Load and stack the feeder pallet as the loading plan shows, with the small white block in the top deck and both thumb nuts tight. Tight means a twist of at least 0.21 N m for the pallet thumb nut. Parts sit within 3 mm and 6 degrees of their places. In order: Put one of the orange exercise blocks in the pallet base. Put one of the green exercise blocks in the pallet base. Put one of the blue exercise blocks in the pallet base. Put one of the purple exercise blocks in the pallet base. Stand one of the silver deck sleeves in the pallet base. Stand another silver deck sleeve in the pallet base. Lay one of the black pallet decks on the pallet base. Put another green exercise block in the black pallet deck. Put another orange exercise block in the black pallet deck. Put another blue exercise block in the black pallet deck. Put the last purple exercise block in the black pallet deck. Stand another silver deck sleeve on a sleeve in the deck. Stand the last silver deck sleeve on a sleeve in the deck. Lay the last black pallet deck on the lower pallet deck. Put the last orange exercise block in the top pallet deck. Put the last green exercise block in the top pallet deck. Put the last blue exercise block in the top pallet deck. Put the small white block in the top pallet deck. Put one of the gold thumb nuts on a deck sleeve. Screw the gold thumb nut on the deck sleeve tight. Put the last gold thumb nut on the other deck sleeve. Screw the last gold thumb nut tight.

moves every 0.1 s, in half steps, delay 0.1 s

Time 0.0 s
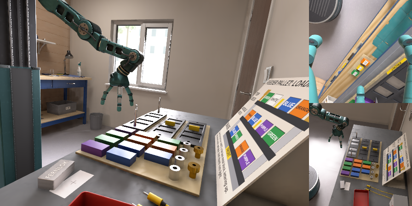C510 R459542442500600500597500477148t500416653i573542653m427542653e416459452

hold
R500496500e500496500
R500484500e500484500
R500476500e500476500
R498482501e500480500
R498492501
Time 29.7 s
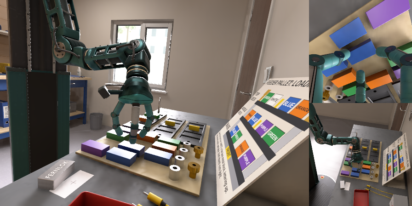C510 R489544357500600500484500599053t500469652i536521652m472516652e424489396

Ri503502500
hold
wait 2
R500514500
R499526498500502500500
R499528498
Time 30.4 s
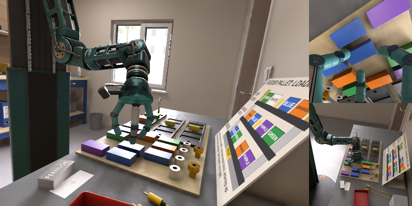C510 R489545357500600500484500599055t500469652i540523652m473516652e424489396

R502524499
R502520499
R500514500
hold
Rt500499501
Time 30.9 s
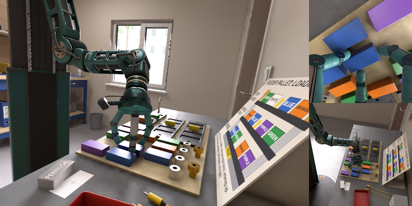C510 R489551357500600500485500599055t500469652i540523652m473516652e424489396

Rt500498501
hold
Rt500503500i498499500m502499500
R500502500t500509500i493496500m507496500
Rt500512499i490494500m510494500
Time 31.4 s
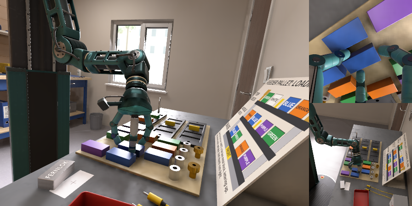C510 R489551357500600500485500599055t500469653i540523652m473515652e424489396

Rt500506500i490494500
Rt500504498i495497499m505497498
Rt500508496i490494497m510494494
Rt500512494i487492495m515492491
hold
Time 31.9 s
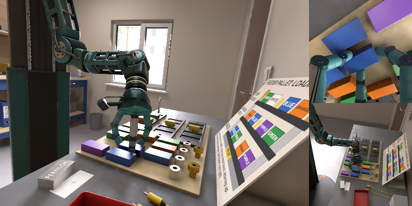C510 R489552357500600500485500599046t500474653i535520653m476514653e424489396

R500498500m514492493
R500488500i489494497
R501476504m513492494
R513470525
R524468549
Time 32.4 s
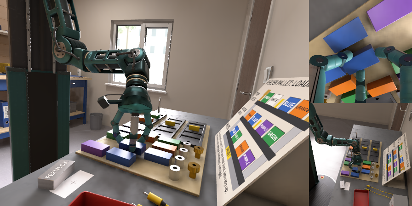C510 R489549357500600500485500599044t500474652i534519652m477513652e424489396

R535468568
R541468581
R543470591m513491494
R540474596m513491494
R539476599m513491494
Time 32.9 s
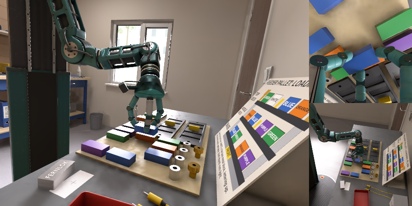C510 R498541376500600499485501599044t500474652i534519652m477513652e430488401

R534478602m513491494
R527484605m513490494
R519488608m513490494
R513492608m513490494
R508496607m513490494
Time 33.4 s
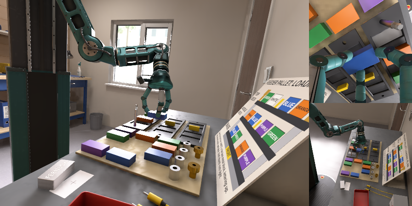C510 R506536405500600499485501599044t500474652i534519652m477513652e439484411

R505500609m512490494
R502504607m512490494
R500508606m512490494
R501512604m512489494
R499518594m512489494
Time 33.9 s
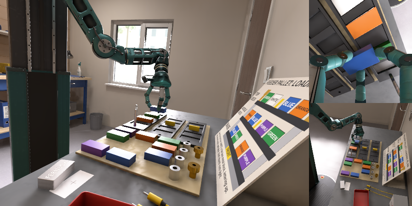C510 R507537434500600499485501599044t500474652i534519652m477513652e445478424

R498522584m512489494
R497526565m512489494
R497524546m512489494
R497516522m512489494
Rm512489494
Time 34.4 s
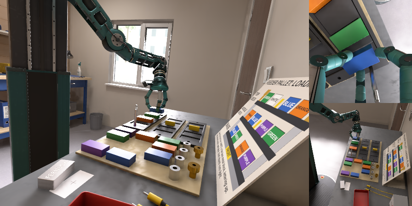C510 R507543455500600499485501599044t500474652i534519652m477513652e451468437

Rm512489494
Ri490495498m512489494
R500498500m512488494
Rm512488493
R498502501m512488493
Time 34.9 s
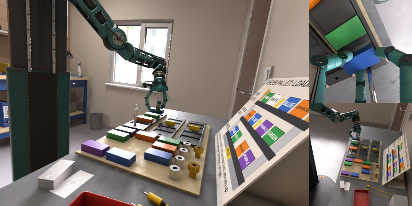C510 R507544455500600500485500599044t500474652i534519652m477513652e451468437

R496508501m512488493
R496514501m512488494
R498514501m512488494
R498512501m512488494
R500510500m512488493
